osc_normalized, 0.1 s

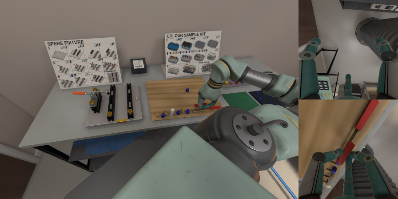R 164 -523 64, 0 0 -100, -81 58 0, 11, tips 0 -24 147, 7 5 146, -6 5 146. L 307 332 324, 0 0 -100, 0 -100 0, 142, tips 0 82 147, 71 -41 147, -71 -41 147. Base. Head -43 49. Camera 80 -54 549, 48 -45 -75, -68 -74 0

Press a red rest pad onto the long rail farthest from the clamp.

[0.038, 0.033, 0.037, 0.000, 0.000, 0.084, 1.00, 0.000, 0.000, 0.000, 0.000, 0.000, 0.000, 0.000, 0.000, 0.000, -0.002, -0.001, 0.001, 0.000, 0.000, 0.000, -1.00, 0.000, 0.000, 0.000, 0.000, 0.000, 0.000, 0.000, 0.000, 0.000, 0.000, 0.000, 0.000, 0.000, 0.000]
